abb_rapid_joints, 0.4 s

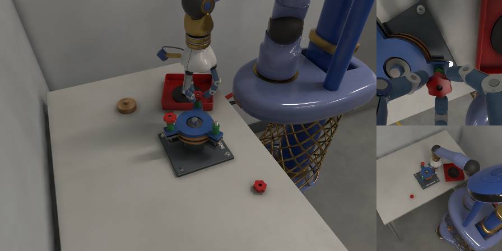R joints -62 14 -46 111 12 60 157, 424 148 144, 0 0 -100, -83 -55 0, 32, tips 0 -24 146, 23 5 146, -19 15 146. Torso joints 498. Camera 673 758 647, -25 -68 -69, -94 35 -1
MoveAbsJ [-62.3,14.4,-46.1,110.7,12.1,59.8,157.3], vmax, fine, tool0;
g_MoveTo 31.8;
Set_thumb [0.0,-23.9,146.1];
Set_index [23.3,5.1,145.6];
Set_middle [-19.1,14.5,146.5];
Set_torso [497.9];

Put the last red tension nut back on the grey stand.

MoveAbsJ [-63.0,12.4,-46.1,108.4,10.1,63.3,157.3], vmax, fine, tool0;
g_MoveTo 41.8;
Set_thumb [0.0,-28.6,146.1];
Set_index [25.6,14.0,146.6];
Set_middle [-24.8,14.9,146.5];
